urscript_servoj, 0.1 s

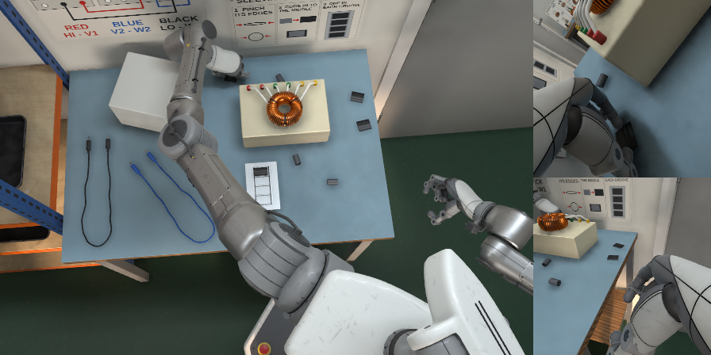R joints 39 45 -75 121 36 -35 65, 458 21 92, -34 47 -82, 81 59 0, 27, tips 15 21 122, 17 81 123, 7 47 80, -11 43 71. L joints 22 58 -10 45 99 -72 -106, 542 679 5, 21 10 -97, -43 90 0, 16, tips 16 -27 122, 18 -73 123, 7 -47 74, -11 -44 66. Torso joints 811. Base. Camera -28 172 1382, 25 17 -95, 52 -85 -2
servoj([0.6817, 0.7891, -1.3075, 2.1080, 0.6266, -0.6161, 1.1379]) # right
rq_move(189) # right
set_thumb([0.015, 0.021, 0.122]) # right
set_index([0.017, 0.081, 0.123]) # right
set_middle([0.007, 0.047, 0.080]) # right
set_ring([-0.011, 0.043, 0.071]) # right
servoj([0.3866, 1.0107, -0.1660, 0.7914, 1.7298, -1.2567, -1.8473]) # left
rq_move(215) # left
set_thumb([0.016, -0.027, 0.122]) # left
set_index([0.018, -0.073, 0.123]) # left
set_middle([0.007, -0.047, 0.074]) # left
set_ring([-0.011, -0.044, 0.066]) # left
set_torso([0.811])
set_base([0.000, 0.000, 0.0000])

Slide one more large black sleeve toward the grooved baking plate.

rq_move(190) # right
set_thumb([0.014, 0.021, 0.122]) # right
set_index([0.016, 0.080, 0.123]) # right
servoj([0.3725, 1.0140, -0.1657, 0.8122, 1.7301, -1.2478, -1.8094]) # left
rq_move(224) # left
set_thumb([0.016, -0.030, 0.122]) # left
set_index([0.018, -0.071, 0.123]) # left
set_base([0.000, 0.000, 0.0001])
